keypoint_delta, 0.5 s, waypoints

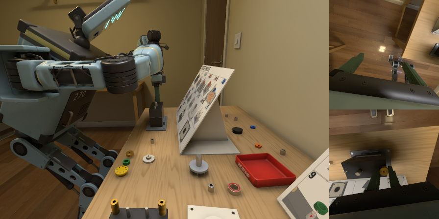R -44 182 757, 1 100 0, -10 0 100, 23. L -63 49 1125, 0 100 0, -5 0 -100, 110. Base. Camera 297, -1 30 95, 100 5 0

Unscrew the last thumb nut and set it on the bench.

R500500500523500516477500483 L500500500 B500500500
